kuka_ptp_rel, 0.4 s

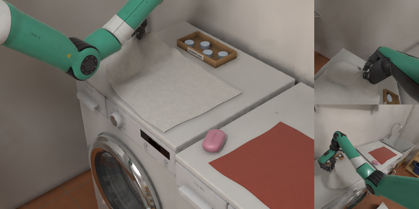R joints -7 38 76 40 -104 -68, 697 213 149, 0 3 -100, 2 100 3, 0, tips 23 50 152, 31 71 155, 5 66 153. Camera -152 -1028 962, 48 64 -60, 79 -62 -4

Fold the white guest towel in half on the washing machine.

PTP_REL {A1 5.95, A2 -0.34, A3 1.87, A4 5.41, A5 -3.38, A6 -1.95}
SET_thumb({thumb_x 0.4, thumb_y 1.2, thumb_z -0.6})
SET_middle({middle_x 0.3, middle_y -1.3, middle_z -0.2})
